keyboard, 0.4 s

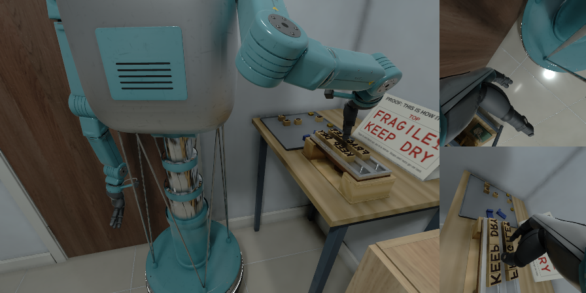R 365 328 600, 0 100 0, 42 0 91, 20, tips 15 23 124, 15 71 126, 7 43 74. L -435 726 611, -4 57 -82, 25 -79 -56, 96, tips 15 12 123, 21 -106 124, 4 -106 125. Base. Camera 1268, -1 52 85, 100 3 0

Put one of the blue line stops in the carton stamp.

R> w6 q6 z6 thumb 0 -5 0 index 0 4 -1
